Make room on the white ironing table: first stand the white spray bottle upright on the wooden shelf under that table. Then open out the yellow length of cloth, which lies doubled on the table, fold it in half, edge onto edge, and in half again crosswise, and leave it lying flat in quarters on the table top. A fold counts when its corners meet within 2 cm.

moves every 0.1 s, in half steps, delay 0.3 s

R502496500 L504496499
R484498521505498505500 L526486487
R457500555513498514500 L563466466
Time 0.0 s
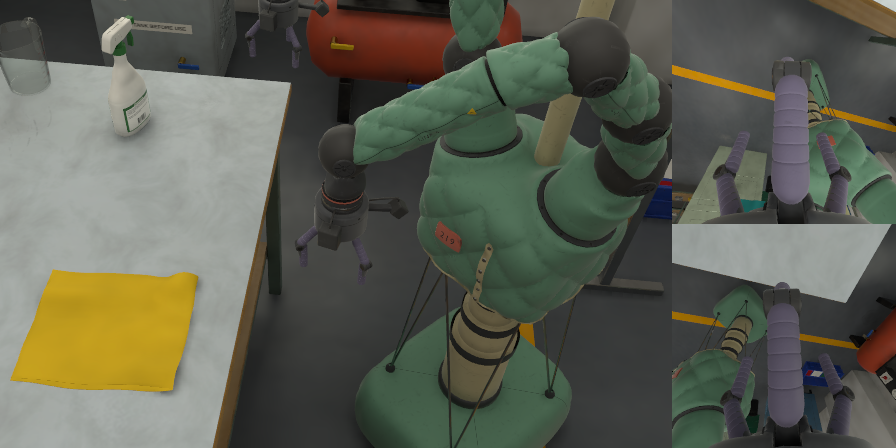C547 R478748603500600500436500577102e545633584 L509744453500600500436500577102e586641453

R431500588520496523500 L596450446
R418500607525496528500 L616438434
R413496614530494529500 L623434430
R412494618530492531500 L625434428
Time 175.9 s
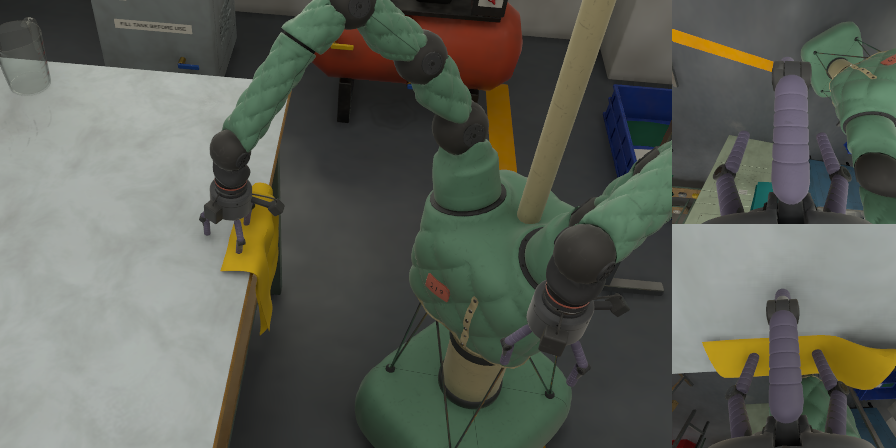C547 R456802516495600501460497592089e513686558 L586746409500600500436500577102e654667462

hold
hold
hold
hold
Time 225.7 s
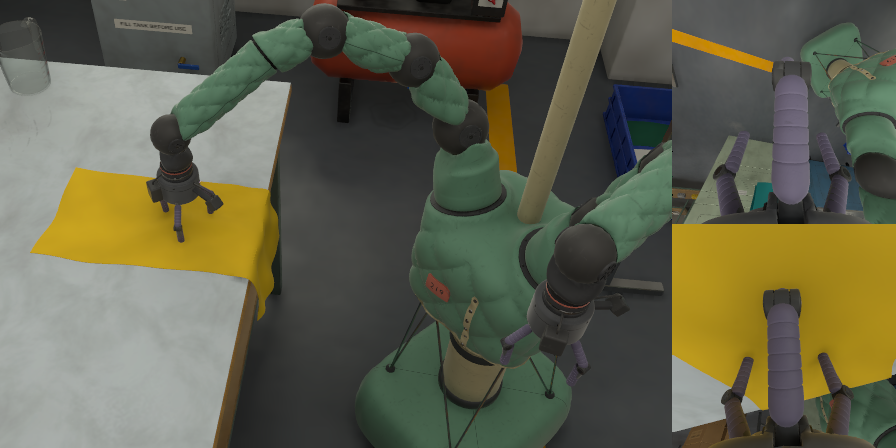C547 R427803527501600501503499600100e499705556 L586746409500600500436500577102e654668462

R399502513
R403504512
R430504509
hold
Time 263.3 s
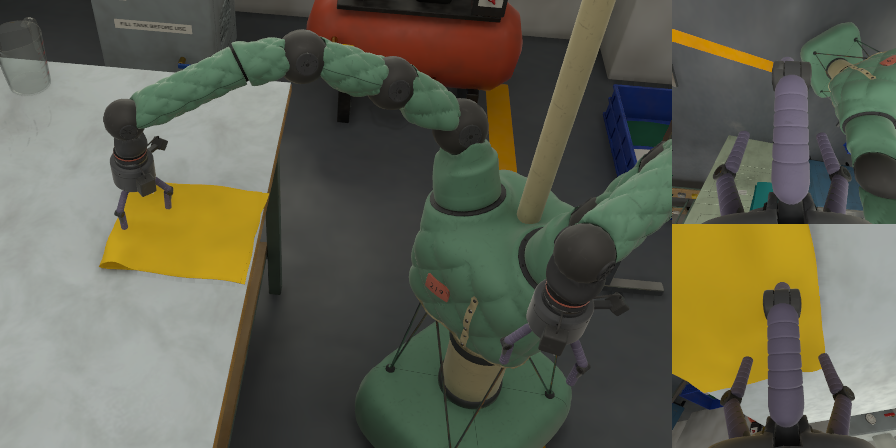C547 R410791524497600502400497497102e493710551 L586746409500600500436500577102e654668462

R530486495500550500500
R532488496500550498500
R530488497498550500500
R532488496498550498500
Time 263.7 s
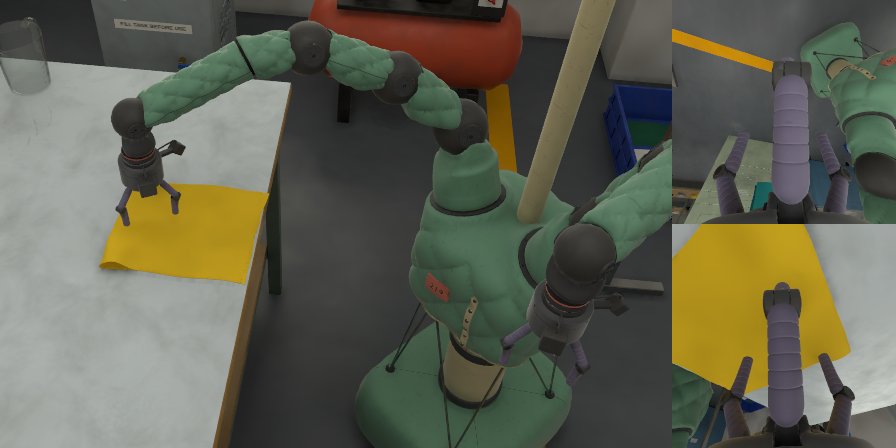C547 R414790523498600502402497520102e496706551 L586746409500600500436500577102e654668462

R530486495498550498500
R531488494498550498500
R531488494498550500500
R531488494498550500500
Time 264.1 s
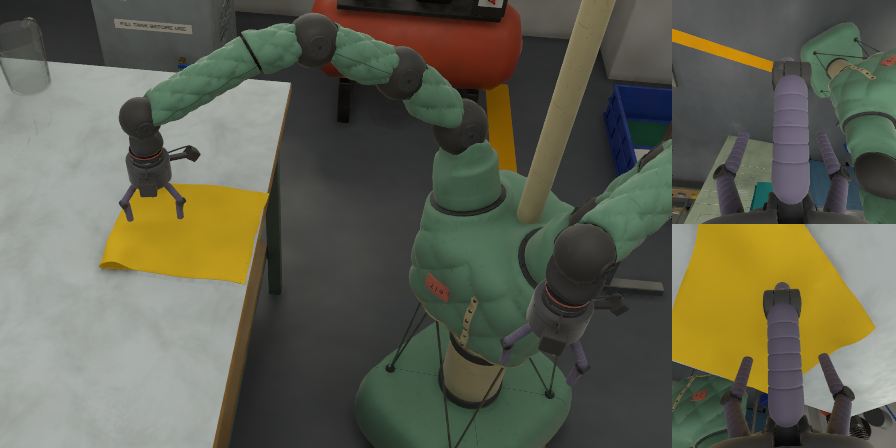C547 R419789523498600502411498546102e498702553 L586746409500600500436500577102e654668462

R530486495498550500500
R532488496500550498500
R530488497500550498500
R532488496500550498500
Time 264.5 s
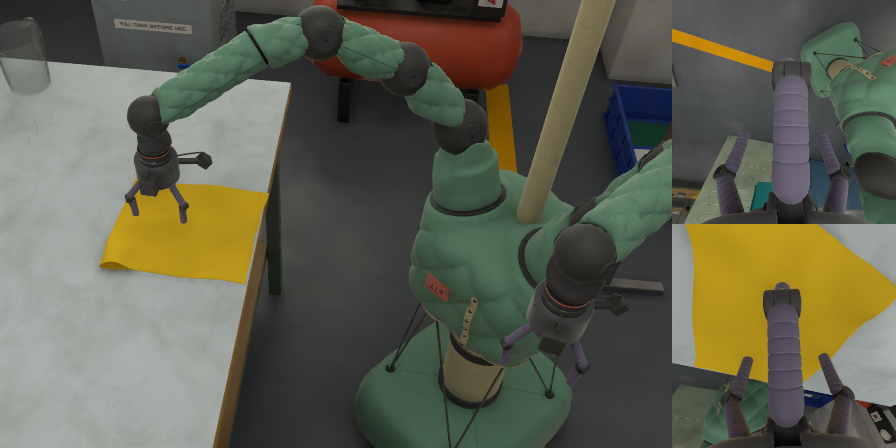C547 R424787521499600501429498571102e501699554 L586746409500600500436500577102e654668462

R528488497498548500500
R522490496498536500500
hold
hold
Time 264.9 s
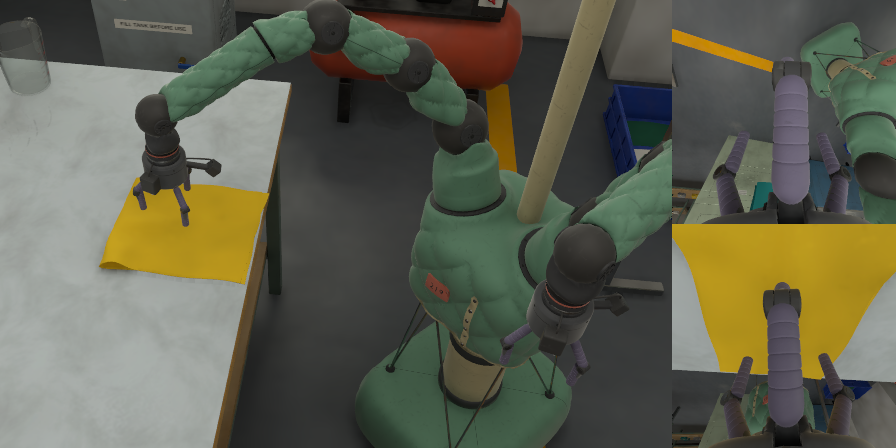C547 R428786521500600501448499585102e504696555 L586746409500600500436500577102e654668462

hold
hold
hold
R511530502
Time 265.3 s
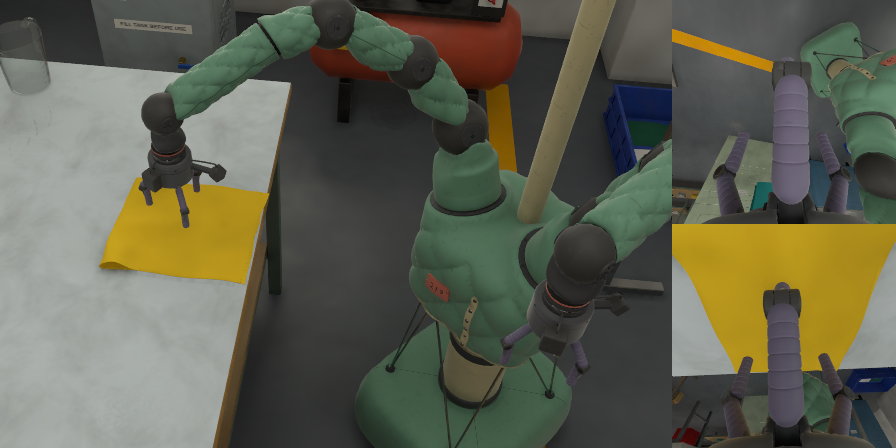C547 R429785520500600500459500591102e505695555 L586746409500600500436500577102e654668462

R516564501
R520588500
R516586501500500500500
R513568502
R508548501
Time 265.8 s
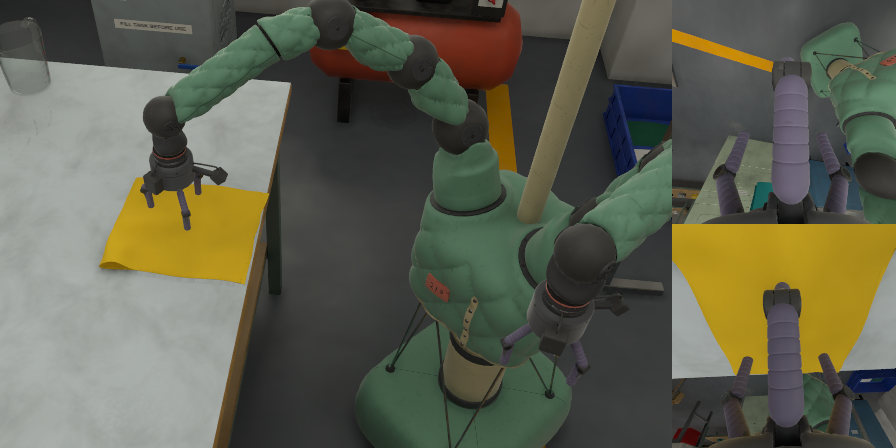C547 R431793520500600500459500591102e504697555 L586746409500600500436500577102e654668462

R504528499
R502512500500498500500
R498502500500484500500
R496502501500468500500
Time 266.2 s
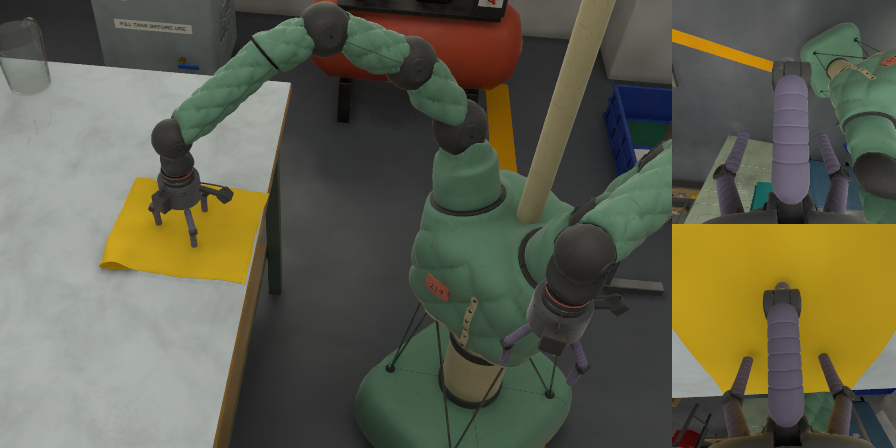C547 R432802521500600500459500591102e502700554 L586746409500600500436500577102e654668462

R494502501500454500500
R492502501500448500500
R492502501500446500500
R492502499500446500500
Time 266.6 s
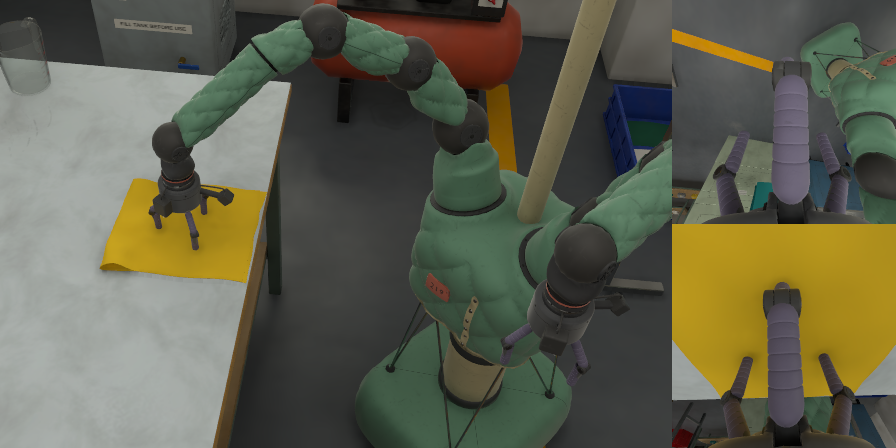C547 R432802520500600500451500587102e501700554 L586746409500600500436500577102e654668462

R492502499500446500500
R492502499500444500500
R492502501500444500500
R494502501500444500500
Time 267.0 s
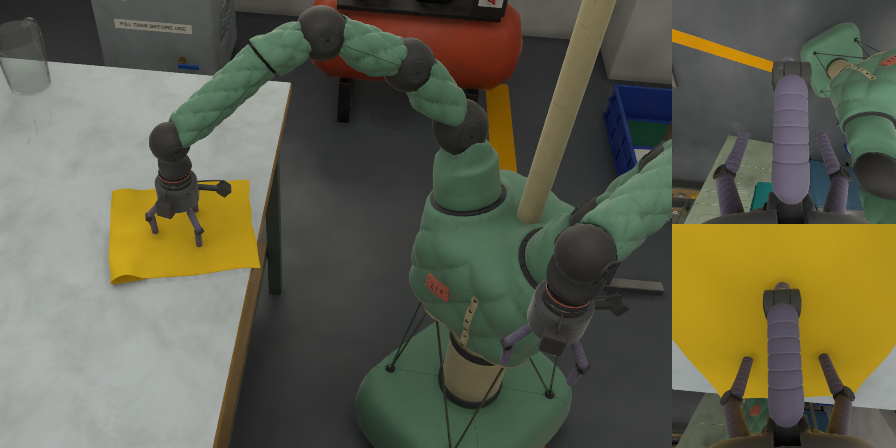C547 R430802520500600500429500570102e500701554 L586746409500600500436500577102e654668462

R496502501500444500500
R500502500500444500500
R502502500500444500500
R504502501500446500500
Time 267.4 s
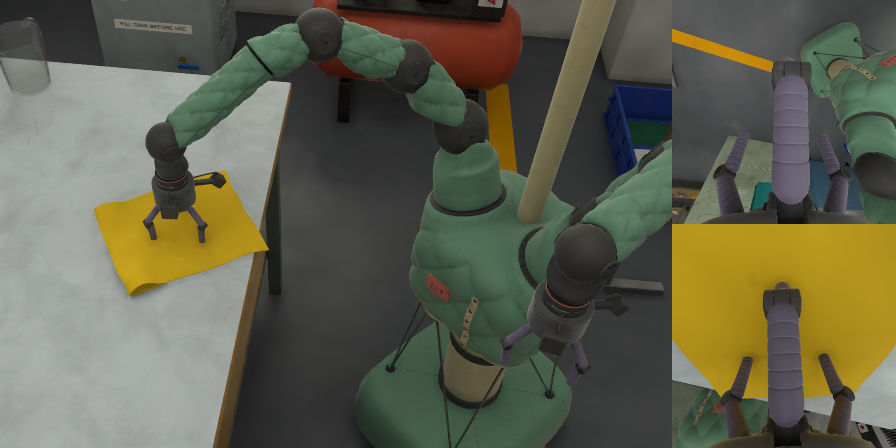C547 R429802520500600500412500547102e500702554 L586746409500600500436500577102e654668462

R508502501500446500500
R510502500500446500500
R514502499500444500500
R516502499500444500500
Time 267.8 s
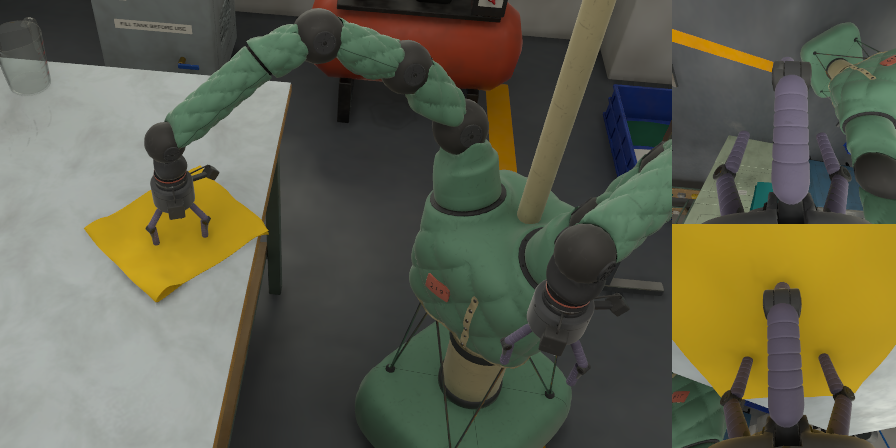C547 R429802520500600500402500520102e500702554 L586746409500600500436500577102e654668462

R520502498500444500500
R524502500500446500500
R538502497500452500500
R552502496500460500500
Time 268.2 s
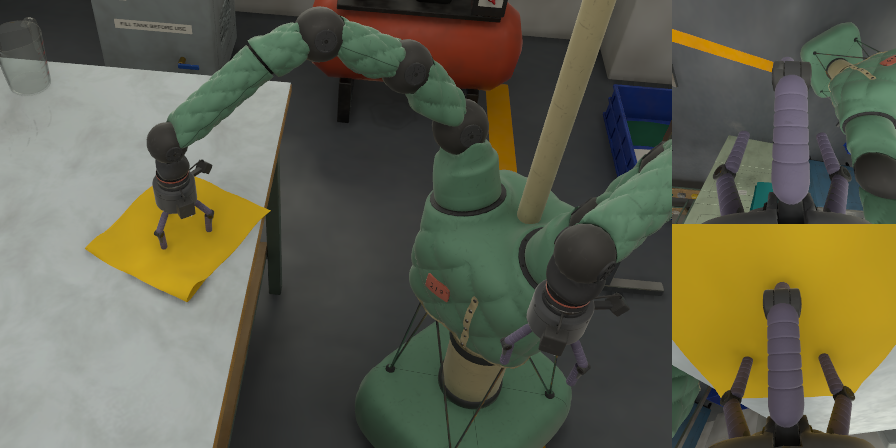C547 R430802520500600500400500491102e500701554 L586746409500600500436500577102e654668462

R568502494500468500500
R576502492500476500500
R562502495500484500500
hold
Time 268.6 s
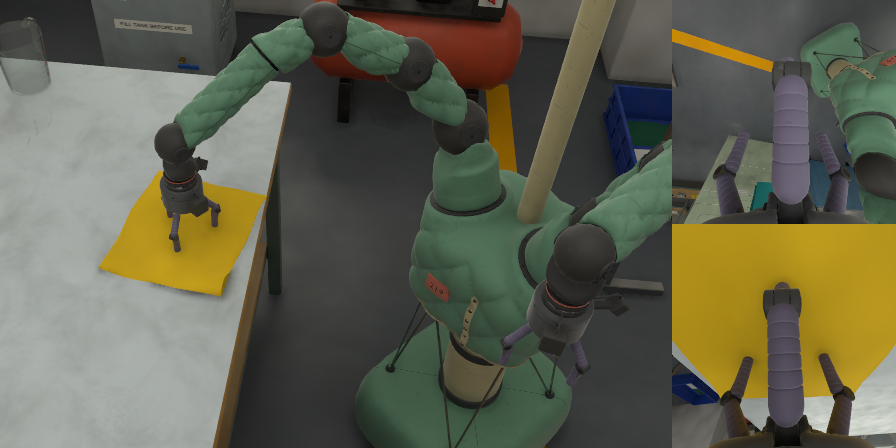C547 R436802519499600500406499466102e504697555 L586746409500600500436500577102e654668462

hold
hold
hold
hold
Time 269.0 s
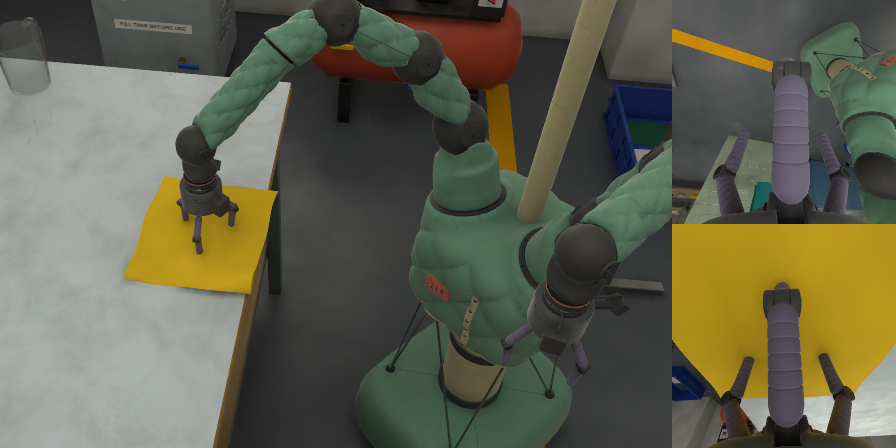C547 R443802519499600500408499460102e507694556 L586746409500600500436500577102e654668462

hold
hold
hold
hold
R508502499
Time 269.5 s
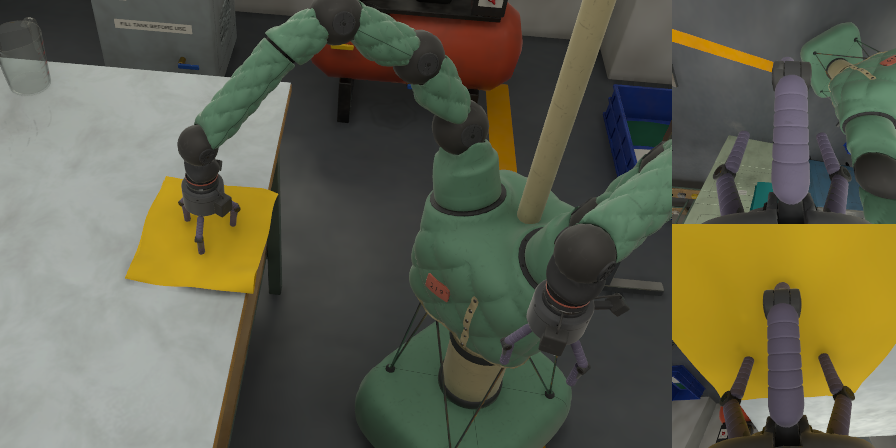C547 R444802519499600500409499459102e507694556 L586746409500600500436500577102e654668462

R512502500
hold
R510496500500498500497
R510464500500500500500
R514432501501502504490
R529422505499512514500
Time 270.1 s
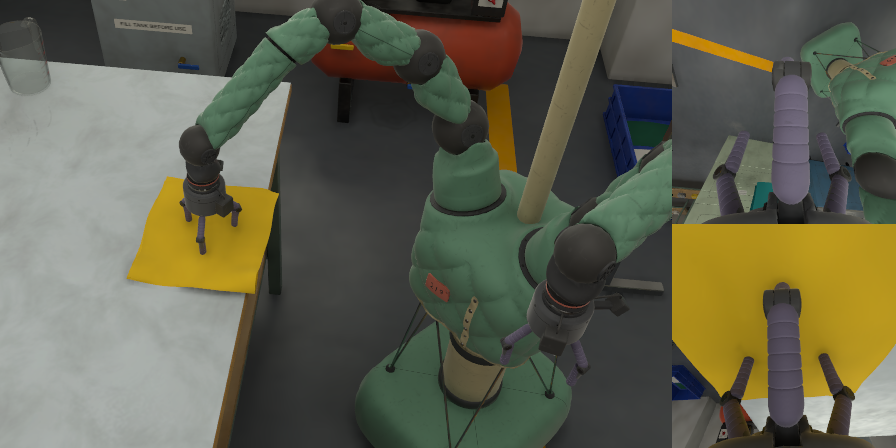C547 R445802519499600500409499459102e508693557 L586746409500600500436500577102e654668462

R550434509496520523483
R569456512496526531500
R576466513494528534491
R577468512494530536500e593448540
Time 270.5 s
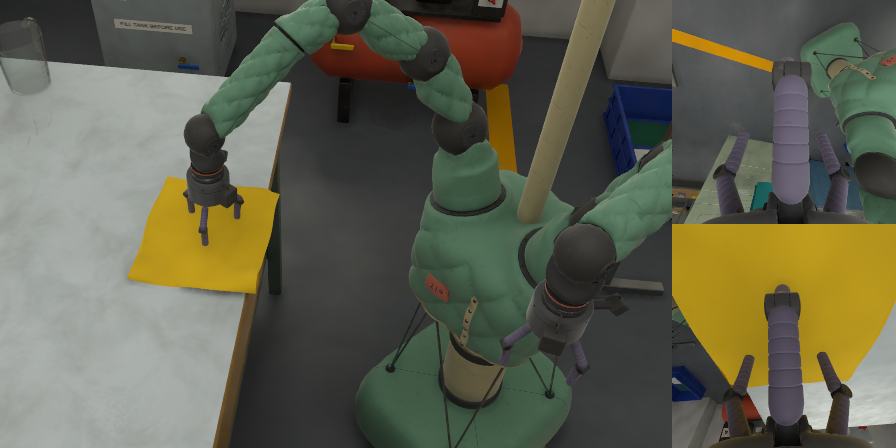C547 R449793519492600499407492465085e515687560 L586746409500600500436500577102e654668462

R577470512492530536490e593456540
R578470514492530536500e593464540
R580470514492530536490
R578470514492530536500
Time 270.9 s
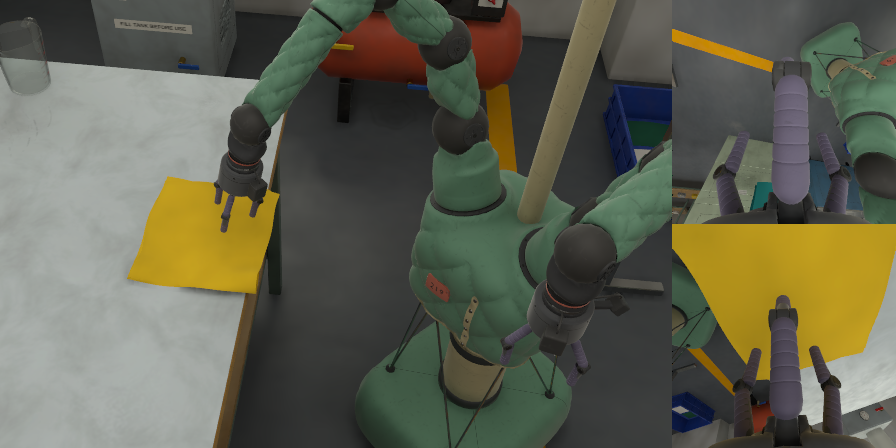C547 R459788521475597499405475479069e530678566 L586746409500600500436500577102e654668462

R578470514492530536491
R578470514494532536500
R574472513494530536500
R553478511495522527500
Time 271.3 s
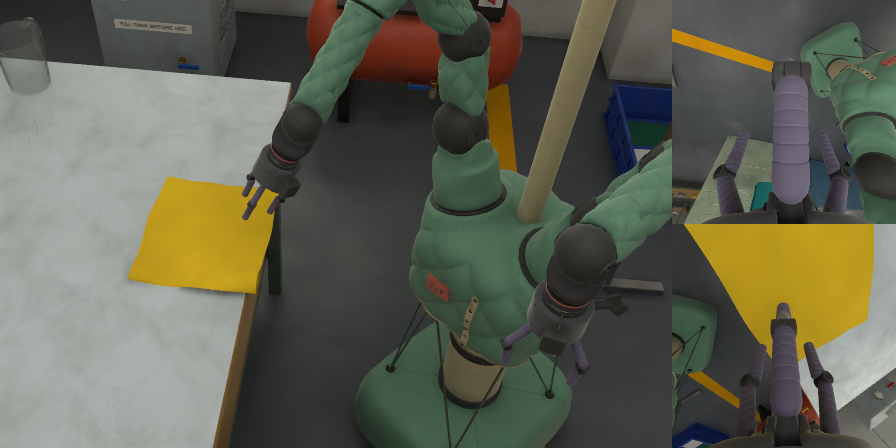C547 R473784524454589502411454497051e545675573 L586746409500600500436500577102e653668462

R530486507
hold
hold
R502498502
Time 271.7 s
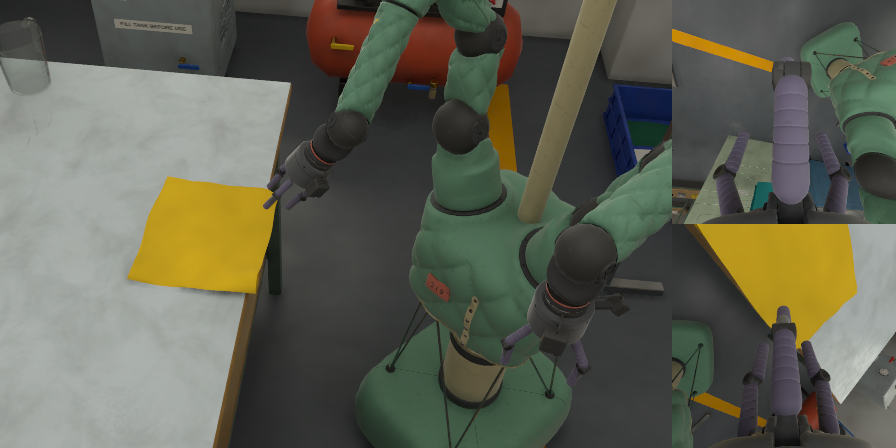C547 R481781525443582505418443507051e555676578 L586746409500600500436500577102e653668462

hold
R502502502500500502500
R506520501503500514500
R513542502503502530500
R516560501506500542500
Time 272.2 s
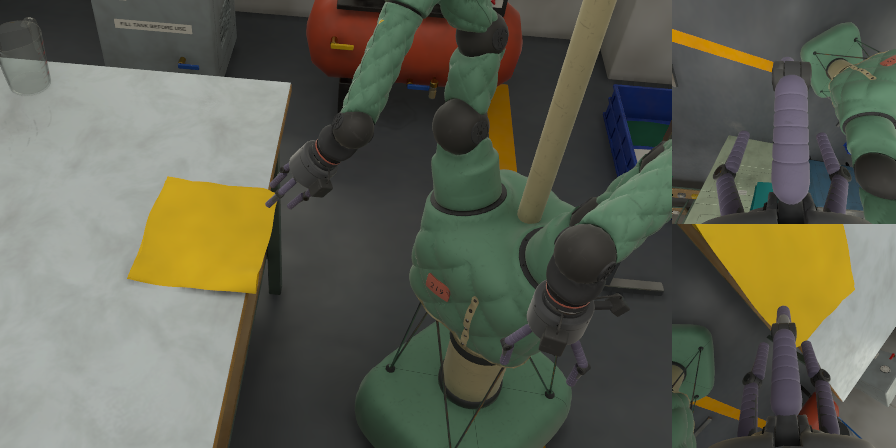C547 R481781525442581506419442508051e556677578 L586746409500600500436500577102e653668462

R518568499505500548500
R516566497505500550500
R509562496503498550500
R489550498501498538500
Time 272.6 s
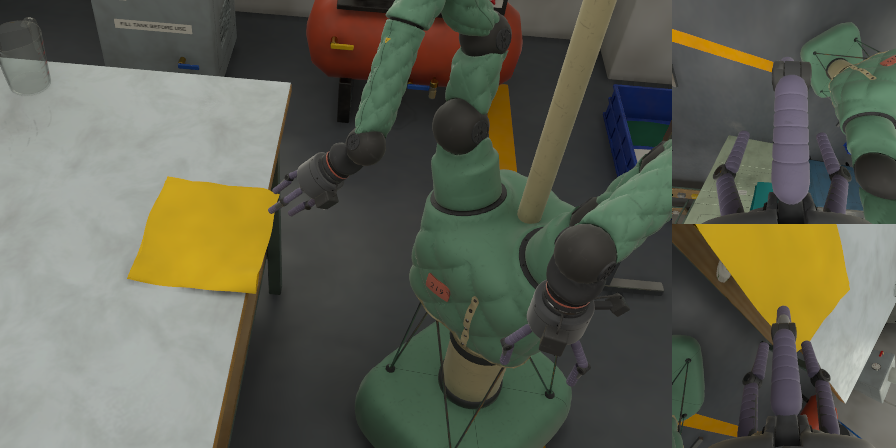C547 R483790525427568509433426506051e554683574 L586746409500600500436500577102e653668462

R470540502500498524500
R450528505499498514500
R441522509
R453514509
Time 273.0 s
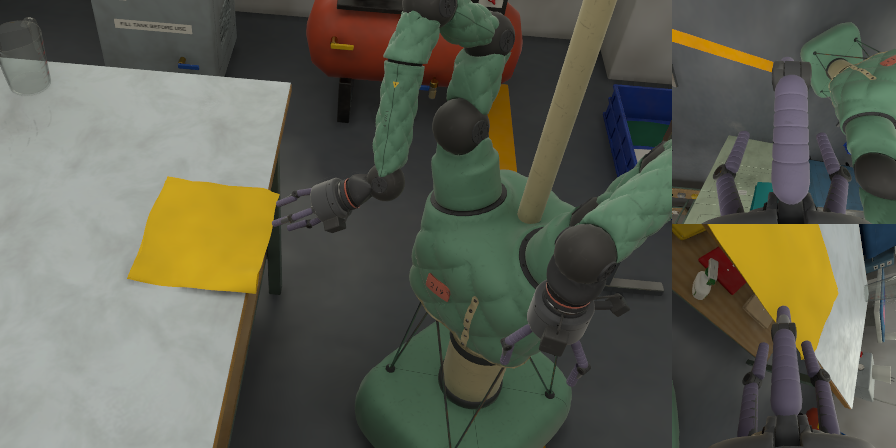C547 R481798525415552509448415505051e550693565 L586746409500600500436500577102e653668462

hold
hold
R498496502500500500460
R500496502500500500460
